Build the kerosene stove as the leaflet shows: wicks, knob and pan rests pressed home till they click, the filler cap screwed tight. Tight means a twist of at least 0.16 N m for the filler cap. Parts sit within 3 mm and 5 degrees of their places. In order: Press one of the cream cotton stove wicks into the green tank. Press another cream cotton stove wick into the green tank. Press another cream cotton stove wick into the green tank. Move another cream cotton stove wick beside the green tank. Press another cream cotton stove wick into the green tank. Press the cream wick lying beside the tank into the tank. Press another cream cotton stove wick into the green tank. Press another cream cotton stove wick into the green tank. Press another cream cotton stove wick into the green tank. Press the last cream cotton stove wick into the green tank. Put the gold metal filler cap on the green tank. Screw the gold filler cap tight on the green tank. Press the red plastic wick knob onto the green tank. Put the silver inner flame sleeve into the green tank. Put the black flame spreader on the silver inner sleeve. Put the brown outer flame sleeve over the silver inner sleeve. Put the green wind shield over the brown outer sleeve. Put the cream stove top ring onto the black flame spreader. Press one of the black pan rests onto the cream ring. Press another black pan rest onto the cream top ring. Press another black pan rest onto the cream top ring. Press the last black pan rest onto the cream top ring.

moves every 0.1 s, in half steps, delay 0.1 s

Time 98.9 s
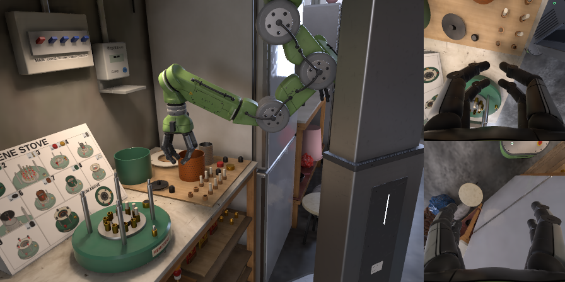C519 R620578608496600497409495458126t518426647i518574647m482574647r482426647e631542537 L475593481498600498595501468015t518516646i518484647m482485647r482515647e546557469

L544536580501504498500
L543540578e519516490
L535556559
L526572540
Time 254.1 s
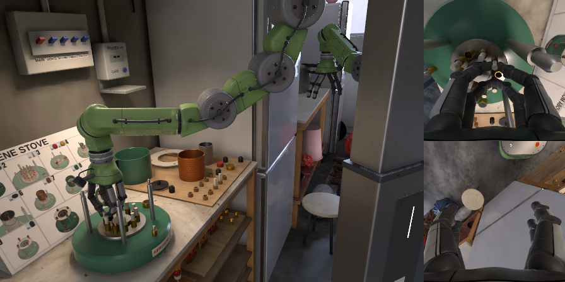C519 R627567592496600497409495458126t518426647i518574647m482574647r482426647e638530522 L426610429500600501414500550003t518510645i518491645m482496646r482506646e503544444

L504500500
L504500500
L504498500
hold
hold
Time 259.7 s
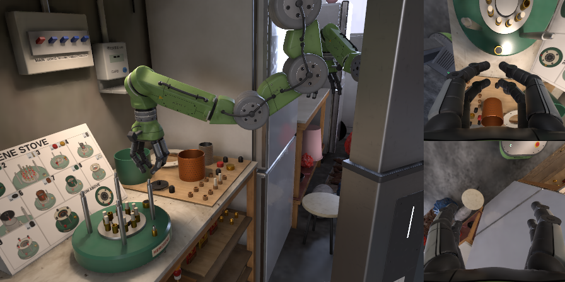C519 R627567592496600497409495458126t518426647i518574647m482574647r482426647e638530522 L453591459500600501407500537014t518515647i518485646m482485646r482515646e528549455

L572524576501486498500
L574526572501488498500
L575526570501488498500
L575526570501486498500
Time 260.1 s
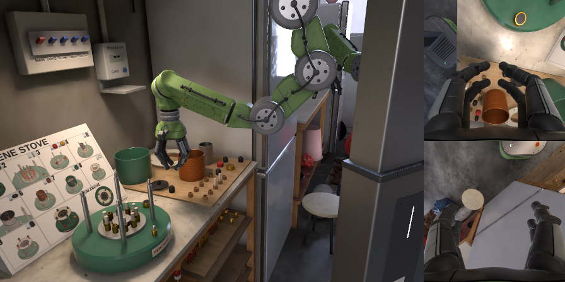C519 R627567593496600497409495458126t518426647i518574647m482574647r482426647e638530522 L470597477500600501404500526014t518515647i518485646m482485646r482515646e544555457

L573526569503486499500
L573526569503488499500
L571526568501488498500
L573524569502486497500
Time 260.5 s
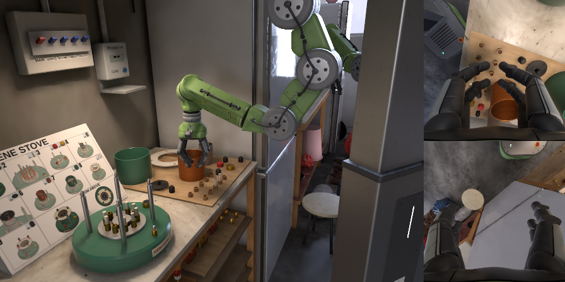C519 R627567593496600497409495458126t518426647i518574647m482574647r482426647e638530522 L486602492500600501401500517014t518515647i518485646m482485646r482515646e551558455

L572524571503486499500
L570528570503488499500
L555538557503490499500
L532552532
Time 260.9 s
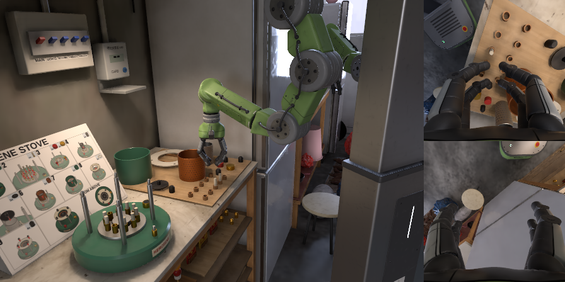C519 R627567593496600497409495458126t518426647i518574647m482574647r482426647e638530522 L499607506500600501400500508014t518515647i518485646m482485646r482515646e553561453

L514556512
L505544503501498498500
L500526500
L501510498503500499500
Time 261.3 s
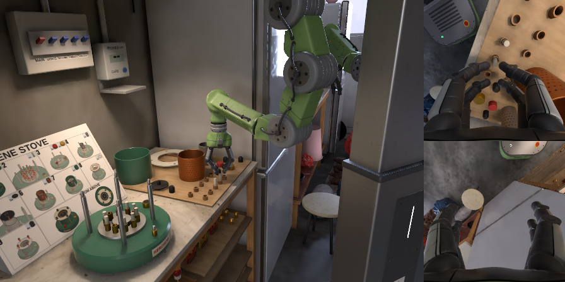C519 R627567593496600497409495458126t518426647i518574647m482574647r482426647e638530521 L504619510501600501400501505014t518515647i518485646m482485646r482515646e554563453

L501502498
hold
hold
hold
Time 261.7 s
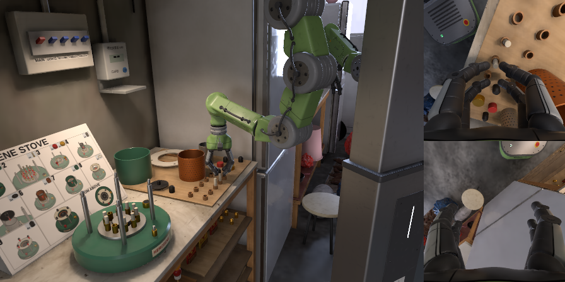C519 R627567593496600497409495458126t518426647i518574647m482574647r482426647e638530521 L504619510501600502400501505014t518515647i518485646m482485646r482515646e554563453

hold
L499500497
hold
L499500497
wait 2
L499502502
L499506502
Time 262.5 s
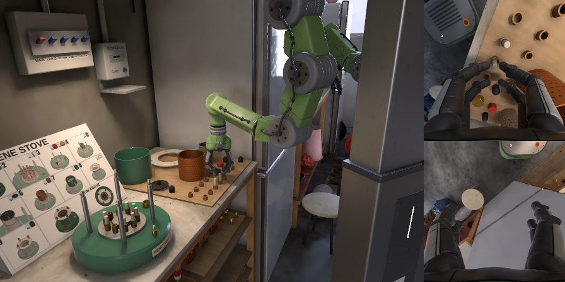C519 R627567593496600497409495458126t518426647i518574647m482574647r482426647e638530522 L504620510501600502400501505014t518515647i518485646m482485646r482515646e554563453

L499508502
L500508500
hold
hold
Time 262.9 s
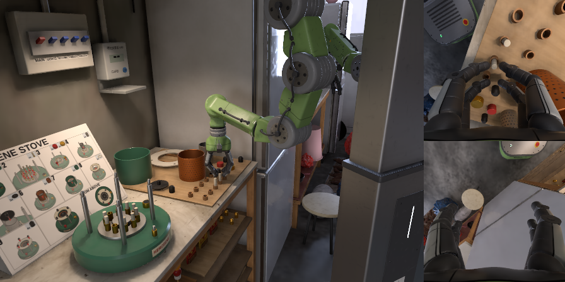C519 R627567593496600497409495458126t518426647i518574647m482574647r482426647e638530522 L504621511501600502400501505014t518515647i518485646m482485646r482515646e554563453

hold
Lt500495500i500504500m500504500r500496500
hold
Lt500495500i500504500m500504500r500496500
Lt500499500i500499500m500504500r500495500
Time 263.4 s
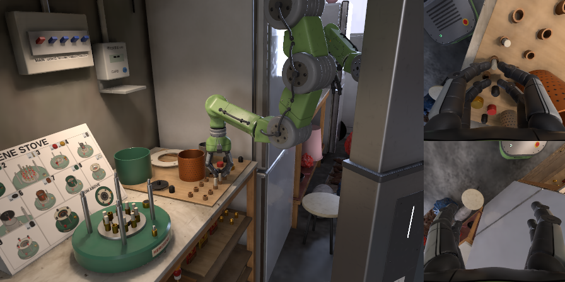C519 R627567593496600497409495458126t518426647i518574647m482574647r482426647e638530521 L504621511501600502400501505008t518511647i518487646m482488646r482512646e554564453

Li500499500m500504500
Lm500504500r500495500
Lm500505500r500495500
Lt500496499i500504499m500502499r500497499
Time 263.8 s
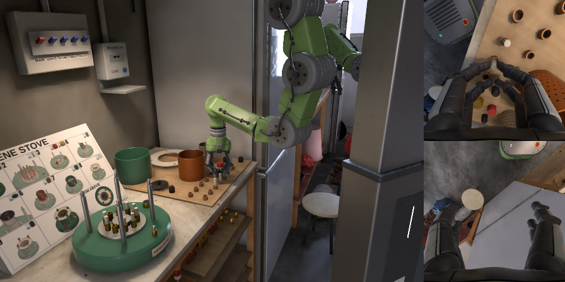C519 R627567593496600497409495458126t518426647i518574647m482574647r482426647e638530522 L503621511501600502400501505009t518511647i518486647m482492646r482507647e554563453

Lt500493497i500509497m500507496r500493496
L501496498t500490496i500514495m500512494r500488494
L501490498t500491496i500513494r500489494
L500482500t500491496i500513494r500488494
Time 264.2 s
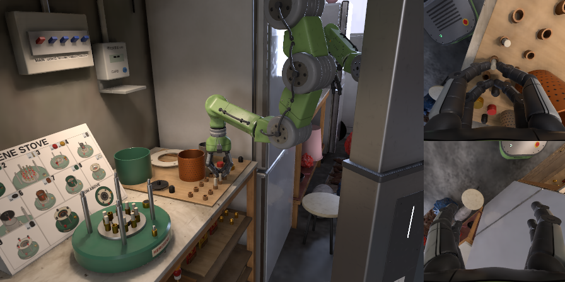C519 R627567593496600497409495458126t518426647i518574647m482574647r482426647e638530522 L504621511501600502400501505005t518509646i518488646m482494646r482505646e554563453

L500474500
L501466498i500513495
L501460498
L492458486
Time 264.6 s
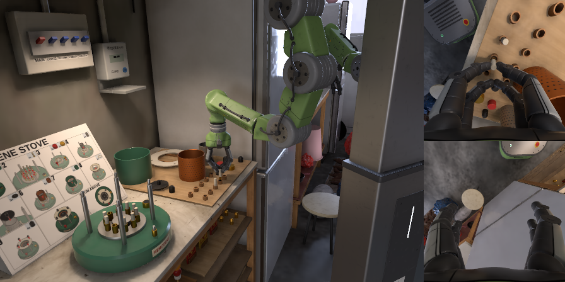C519 R627567593496600497409495458126t518426647i518574647m482574647r482426647e638530522 L503615511501600502400500505005t518509646i518488646m482494646r482505646e553562453

L473456466
L458456448
L448462438
L443468431497498501500
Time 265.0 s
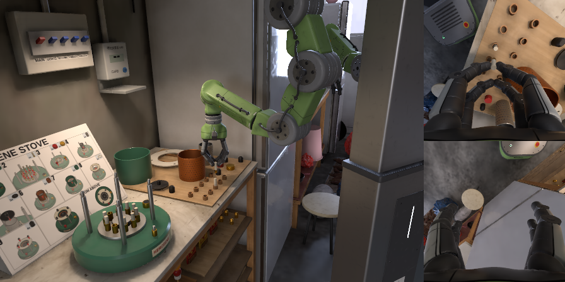C519 R627567593496600497409495458126t518426647i518574647m482574647r482426647e638530521 L497606503501600503400501505005t518509646i518488646m482494646r482505646e553560454

L440470429
L438472428
L438472428
L438472428
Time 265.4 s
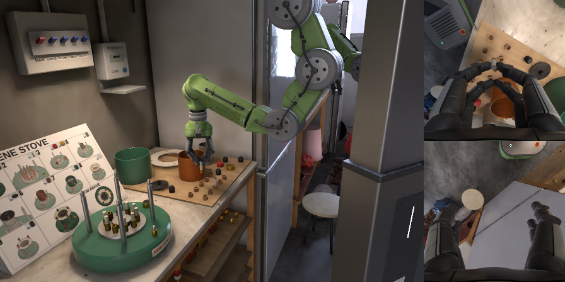C519 R627567593496600497409495458126t518426647i518574647m482574647r482426647e638530522 L486600490501600503400501504005t518509646i518488646m482494646r482505646e551558455

L438472428500498500500
L437474429
L437474429
L439472430
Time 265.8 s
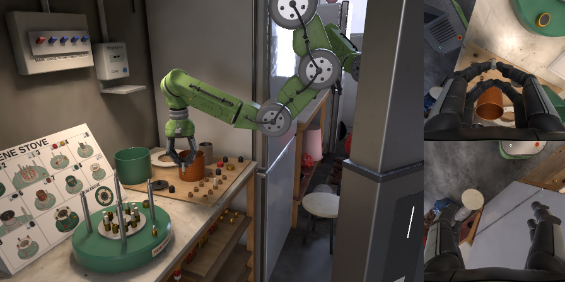C519 R627567593496600497409495458126t518426647i518574647m482574647r482426647e638530522 L470594473501600503400501503005t518509646i518488646m482494646r482505646e540553456

L439470430
L439472430497498501500
L439472430
L439472430
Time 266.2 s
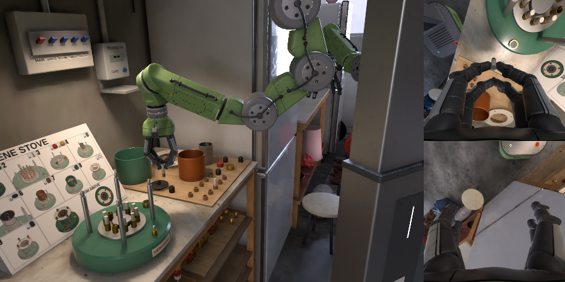C519 R627567593496600497409495458126t518426647i518574647m482574647r482426647e638530522 L457588458502600503400502503005t518509646i518488646m482494646r482505646e528548454

L440470431
L438474435e443466479
L432480438499498502500e437464478
L424490447
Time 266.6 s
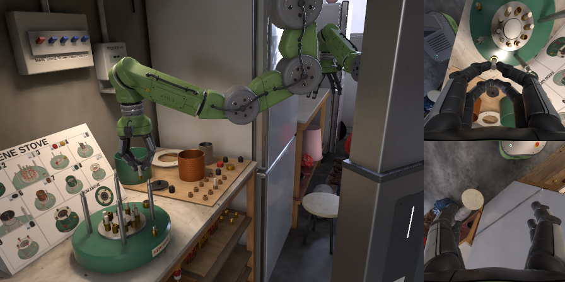C519 R627567592496600497409495458126t518426647i518574647m482574647r482426647e638530521 L443583444502600502400502502005t518509646i518488646m482494646r482505646e514540450

L419500461
L428524473
L453556485
L479574493
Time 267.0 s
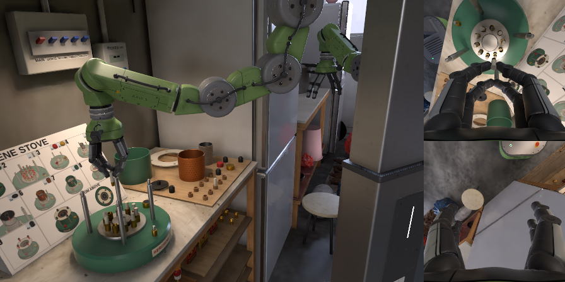C519 R627567592496600497409495458126t518426647i518574647m482574647r482426647e638530522 L427586436503600502400503502005t518509646i518488646m482494646r482505646e500537446

L497572498
L503560499
L503544502
L503526502
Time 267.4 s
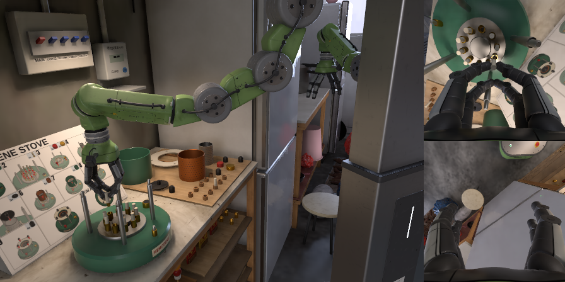C519 R627567592496600497409495458126t518426647i518574647m482574647r482426647e638530521 L425600435502600502400502502005t518509646i518488646m482494646r482505646e501541446

L503510502
hold
hold
hold
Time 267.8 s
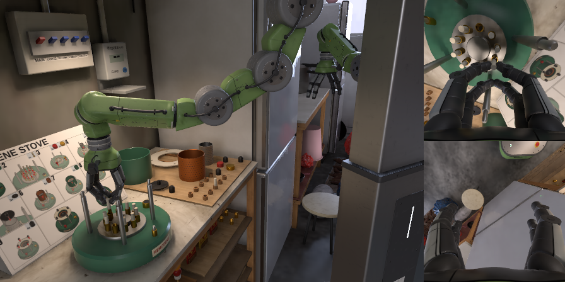C519 R627567592496600497409495458126t518426647i518574647m482574647r482426647e638530521 L425603436501600502400501502005t518509646i518488646m482494646r482505646e501542446

hold
hold
L504496500
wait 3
L500500500
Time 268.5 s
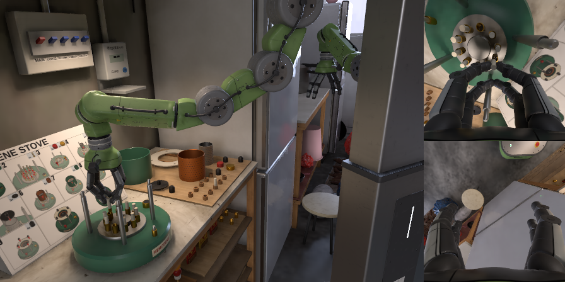C519 R627567592496600497409495458126t518426647i518574647m482574647r482426647e638530521 L425602436501600502400501502005t518509646i518488646m482494646r482505646e502542447

L496500502
L497500501
L500500500
hold
